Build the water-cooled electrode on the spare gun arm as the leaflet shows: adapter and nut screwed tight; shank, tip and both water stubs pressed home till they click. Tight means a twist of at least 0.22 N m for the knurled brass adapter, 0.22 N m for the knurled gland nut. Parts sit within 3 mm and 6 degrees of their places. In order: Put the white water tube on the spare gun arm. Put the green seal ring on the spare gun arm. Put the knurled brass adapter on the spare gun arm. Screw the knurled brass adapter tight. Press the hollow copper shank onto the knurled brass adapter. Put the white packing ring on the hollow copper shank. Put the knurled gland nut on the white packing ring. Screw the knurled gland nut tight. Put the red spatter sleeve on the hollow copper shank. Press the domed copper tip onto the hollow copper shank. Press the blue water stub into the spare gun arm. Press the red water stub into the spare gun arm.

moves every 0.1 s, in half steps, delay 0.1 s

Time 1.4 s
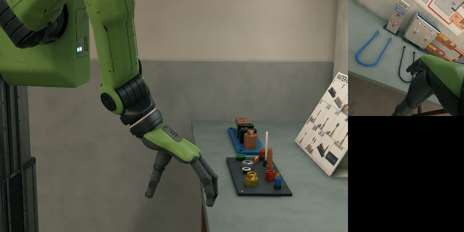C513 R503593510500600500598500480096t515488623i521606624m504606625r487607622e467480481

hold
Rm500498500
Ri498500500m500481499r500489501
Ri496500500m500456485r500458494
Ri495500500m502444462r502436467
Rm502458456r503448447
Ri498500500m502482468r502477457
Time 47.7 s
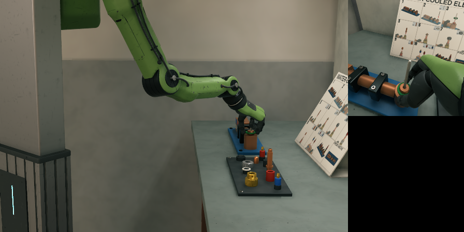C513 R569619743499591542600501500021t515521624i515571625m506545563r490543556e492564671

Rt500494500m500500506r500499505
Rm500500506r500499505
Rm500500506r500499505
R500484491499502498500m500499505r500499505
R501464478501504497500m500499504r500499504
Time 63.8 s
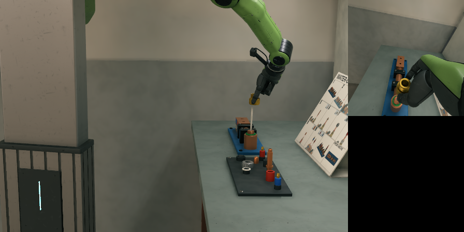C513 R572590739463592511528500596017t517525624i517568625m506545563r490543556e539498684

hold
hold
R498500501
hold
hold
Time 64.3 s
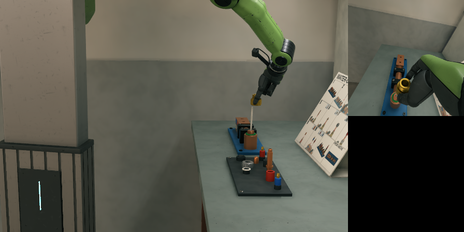C513 R573590736463592510527500596017t517525624i517568625m506545563r490543556e539498683

R499498498
hold
hold
R500500500500500500500
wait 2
R493500519499504503500
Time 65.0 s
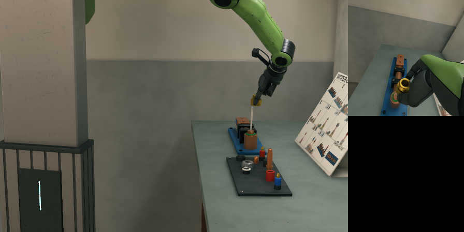C513 R573590735463592510527500596017t517525624i517568625m506545563r490543556e539498683

R487504534499508503500
R488504536500508500500
R491504528499508498500
R494510516499512498500
R497518503500516500500
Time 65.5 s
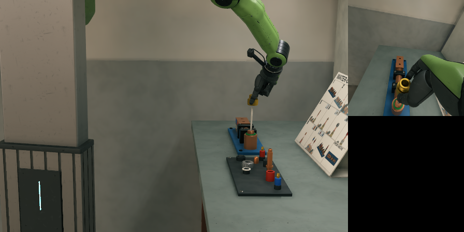C513 R571591742463592512532501595017t517525624i517568625m506545563r490543556e539498685

R499520498502518499500
R499518498502516499500
R499516498500514500500
R499514498500514500500
R500508500
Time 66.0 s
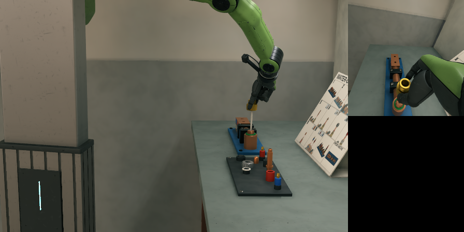C513 R570596743465592517546501589017t517525624i517568625m506545563r490543556e538501681

R500502500499504498500
Rt501525492
R498500501500500500500
R498502501500502500500
R500514500500512500500
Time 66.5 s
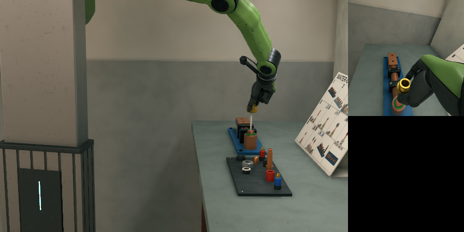C513 R570598743466592519550501587017t516525624i517568625m506545563r490543556e537502680

R499526498500526500500
R498534496500534500500
R497534497500536500500
R497532499500536500500
R498530501499536498500
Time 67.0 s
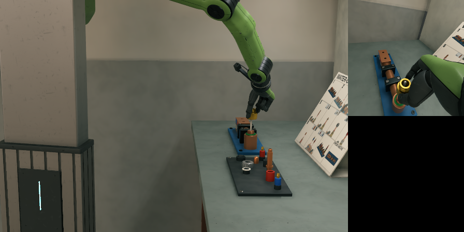C513 R570605742471592526568501573017t516525624i517569625m506545563r490543556e534507676

R497528499499536498500
R497524499500538500500
R497522499500536500500
R497520499500532500500
R497516499502526499500t504525492
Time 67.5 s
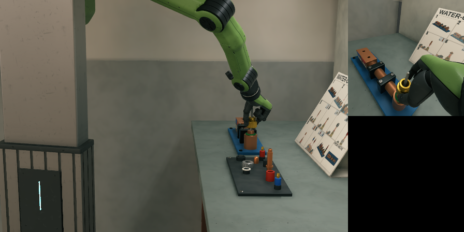C513 R570612742482592534589500546017t515525624i517569625m506545563r490543556e530516671

R497514499501520497500
R498508501
hold
R500502500500500500500
hold
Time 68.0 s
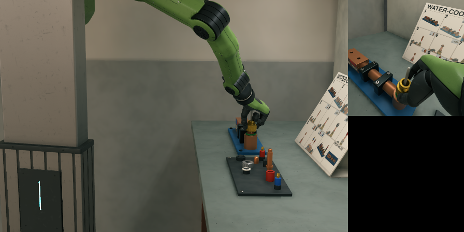C513 R570615742488592537595499532017t517525624i517569625m506545563r490543556e527521670

hold
hold
R498498501500496500500
R498496501500494500500
R498498501
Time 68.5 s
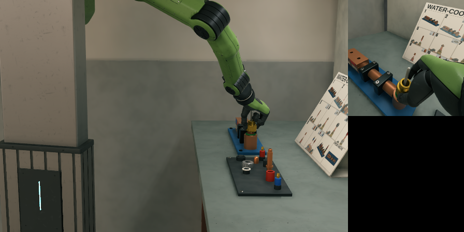C513 R570615742488592536594500533017t517525624i517569625m506545563r490543556e527520670

R498500501500500500500
R498502501500504500500
hold
R500500500
R500500500
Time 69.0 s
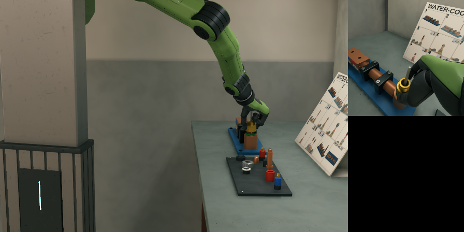C513 R569615742488592537595500533017t517525624i517569625m506545563r490543556e527521670

hold
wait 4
R501496502
Rt501525492i502475492
hold
hold
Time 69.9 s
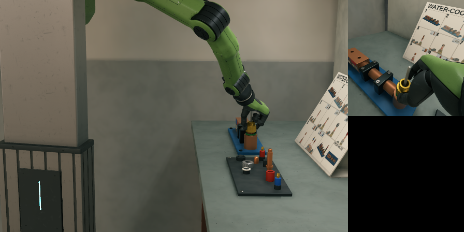C513 R569615742488592537595499533017t517525624i517569625m506545563r490543556e527521669

R498496501500524500500t501522493i502478493
R496498500501550502500t501520494i502480494
R491500500504576500500t501518495i502482495
R491500500508592499500t501517495i503484495
R492500501507600497500t501517496i503484496
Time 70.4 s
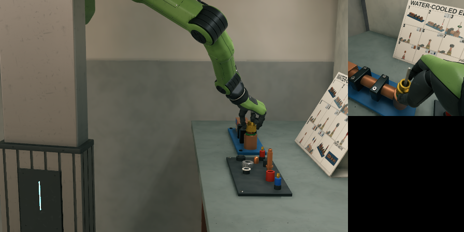C513 R569615742501592540600500499017t516524624i515568625m506545563r490543556e524525669

R492500501503602497500t500516496i502485496
R492500506498602501500t500516496i502486496
R494500507497602503500
R494498507499602503500
R495498509500602500500
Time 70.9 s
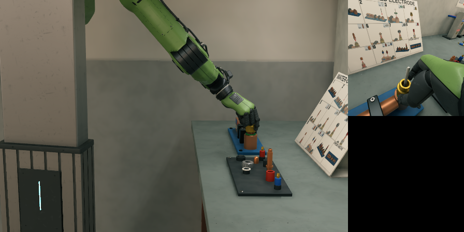C513 R569615743534591524559500419018t515524624i515568625m506545563r490543555e512549687

R497498508500600496500
R497498508499592492500t502511498i501489498
R496498506498560495500t501504499i500496499
Rt500499500i500501500
R498498496500492500500t500497500i500501500
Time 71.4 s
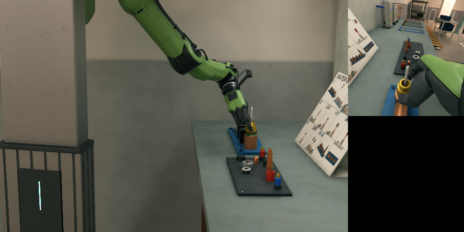C513 R569615743544589491481499402018t514525624i515570626m506545563r490543555e510552718

R499500494503468501500t500496500i501502500
R500500491502436504500t500495500i500503500
R502500490501408506500m500499505r500498504
R505500491499392503500i500502500m500498507r500497506
R506500493500386500500t501499501m500498507r500498507
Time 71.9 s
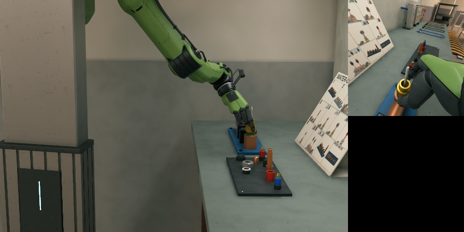C513 R569615743542590510523500403025t514519624i515574626m506545564r490543556e510553701

R504502494501386497500i500501500m500500506r500499506
R505502496502390499500t501501500i500498500m500500505r500500505
R506500499498394501500t501504499i500496499
R508500503495394502500t501508499i501492499m500500499r500500499
R509502505495398504500t500505500i500495500m500500501r500500501
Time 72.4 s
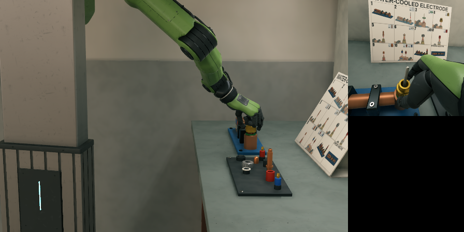C513 R569615742514591540595499469024t515519624i515573625m506543574r490541566e520533671

R510502502502408504500i500499500
R506498499504432500500t499500500i500498500r500500501
R503498497502472499500t500506499i501493499m500500499r500500499
R503498501498516501500t500511497i501487497m500500497r500500497
R498498501498558501500t501512497i502486497r500500497
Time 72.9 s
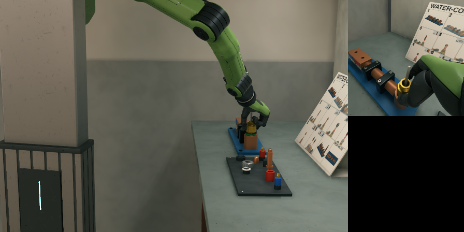C513 R569615743485591538593500537019t515523624i515571625m506543574r490541566e526521669

R493498499499586498500t501515497i501486497m500500497r500500497
R490498498503600497500t502515497m500500497r500500497
R491498500505604498500m500500497r500500497
R495500502504608498500t503514497m500500497r500500497
R495500504498612501500
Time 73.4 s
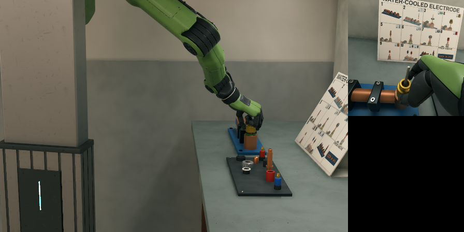C513 R569615743516590540593500463017t514524624i515569626m506543569r490541561e519535672

R494498505496614502500t503513497i502488497m500500497r500501497
R496498506498614501500t502512497i501489497m500500497
R499498507499608498500t501511497i501490497m500500497r500501498
R499498507499600494500t502509498i501491498
R497498503498568495500t501503500i501496500m500500501
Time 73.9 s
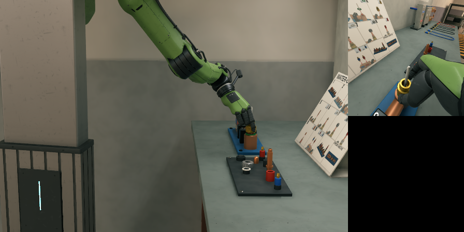C513 R569615743542590507515500401017t515525624i515570625m506543565r490542557e510553704

R498498501498530496500t500499500i500499500r500500501
R499498498499508498500t500497500i500501500
Rt500496500i500501499
Rt500495500i500503500
Ri500504500m500500503r500499503
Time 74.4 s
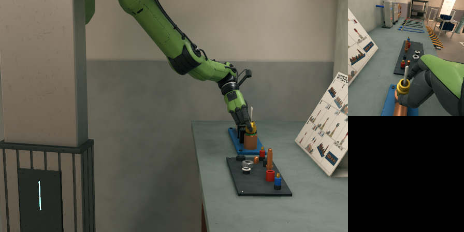C513 R568615743545589493484500401020t515523624i515572626m506543566r490542558e510552717

Ri500503500m500500506r500499505
Rm500500506r500499506
R501500497m500500505r500499505
R503502497
Rm500500502r500500502
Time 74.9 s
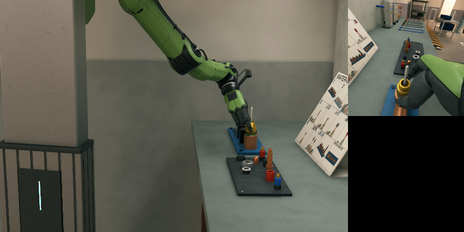C513 R568615743545589493484500401026t515518624i515576625m506543572r490540564e510552717

hold
hold
R499500498501486502500
R500500496500468504500
R503498492500436504500
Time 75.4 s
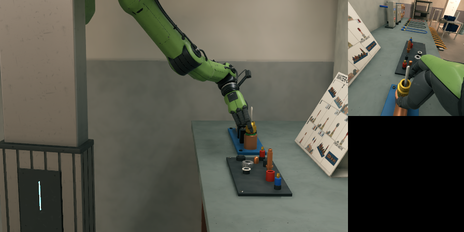C513 R569616743544590496491500400026t515518624i515576625m506543574r490540566e510553715

R503498492500408504500
R502500490499392503500
R503502492501386497500
R505502496501388497500
R505502498500390500500i500497500
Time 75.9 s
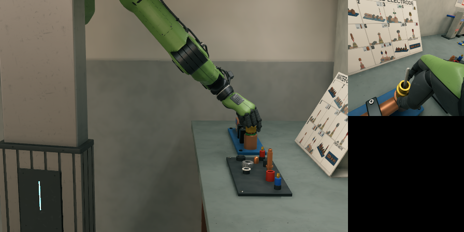C513 R569615742530590531573499431026t515518624i515576625m506543574r490540566e513547684

R506500499499392503500t500503500i500496500
R507500501495394504500t501508499i501492499m500500498r500500498
R508500503497402503500t500503500i500496500m500501500r500500501
R510500502503412501500t500504500i500496500r500500501
R506498499504442500500t499500500i500498500m500500501r500500501
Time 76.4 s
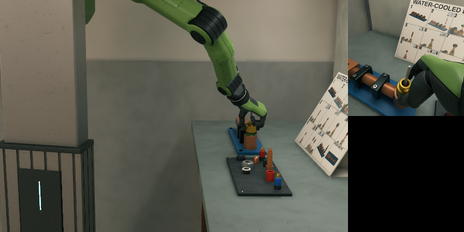C513 R569616742491592539598501520020t515522624i515571625m506543573r490540566e525524669

R504498498502482499500t500507499i501493498m500500499r500500498
R501500502498526501500t501512498i502488497m500500497r500500497
R496500502498566501500t501513498i501487497m500500497r500500497
R491498500499590498500t502514497m500500497r500500497
R491498500503600497500m500500497r500500497
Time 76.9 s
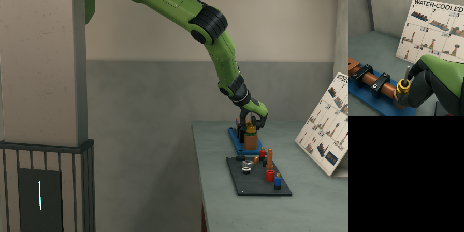C513 R570616742497591541600501506018t514523624i516568625m507544571r490540563e525524669

R494500501505606498500i501488497m500500497r500500497
R495500504504610498500m500500497r500500497
R494498507500614500500t504515497m500500497r500501497
R495498509499616503500
R498500510498614501500m500500497r500501498
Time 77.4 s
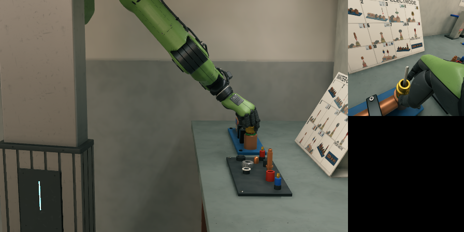C513 R569616742534590526560500420018t513523624i515568625m507544566r490541559e513547682

R500498509499610498500
R501498508499598494500t503511498i501491498
R500500504498562495500t501503499i501497499m500500501
Rt500499500i501500500r500500501
R501498497500494500500t500497500i500501500
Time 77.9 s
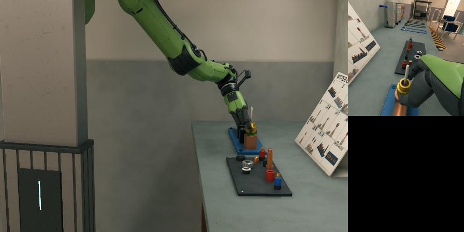C513 R568616743544589494488500401018t513524624i514570625m507544564r490542557e510553715

R502498495501470502500t500496500i500502500m500500501
R505498491500438504500t500496500i499503500
R505500491500408504500i500502500
R503500492499392503500t501499500i500502500m500500503r500499503
R503500492499388498500i501502500m500500506r500499505
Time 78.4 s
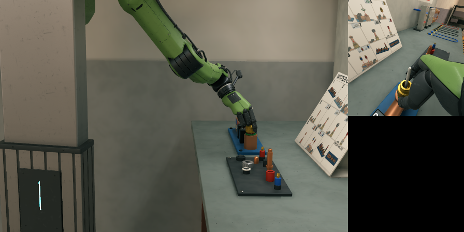C513 R569616742539591516538500408025t513518624i514573625m507544566r490542558e510553698

R504502494501388497500r500499505
R505502498502390499500t501500500i500498500m500500506r500500505
R506500499499392503500t501504500i500496500m500500503r500500503
R507500501495396504500t502509499i501492499m499500500r500501500
R510502502497402503500t501503500i500497500m500500501r500500501
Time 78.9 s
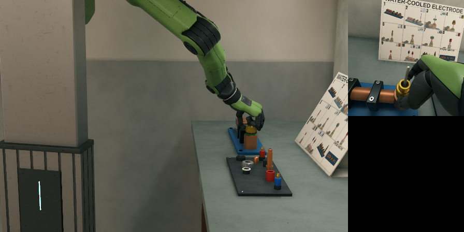C513 R569616742507591541599500485023t515520624i515572625m507543574r490541565e520532670

R510500502503412501500t500503501m500500501
R506498499504442500500t499501500i500498500m500500501
R504498498502482499500t499507499i501492499m500500498r500500498
R500500500498526501500t500513497i502486497m500500497r500500497
R496500502498566501500t500510498i501489498m500500497
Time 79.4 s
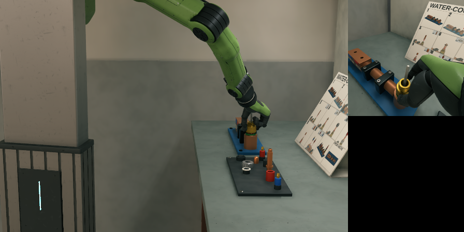C513 R570616742486591539594500534019t515523624i515569625m506543573r490541565e526522669

R493498499499590498500t501506499i500494499m500500497r500500497
R493498499503600497500t503508498i501494498m500500497r500500497
R494500501505606496500t503510498i501491498m500500497
R494500505502610499500t503513497m500500497r500500497
R494500507500614500500t503514497i501491498m500500497
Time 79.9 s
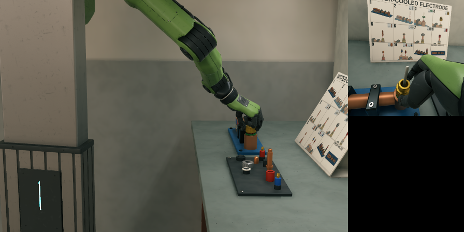C513 R569616742521590537587500451019t514522624i516568625m507543568r490541560e518536672

R497500508499616503500m500500497r500501497
R497500508498614501500t504516497i501488497m500500497
R499500507498608496500m500501498r500501498
R499500507499596494500t503511498i501491498
R500498504498562495500t501503499i501497499m500500501r500500501
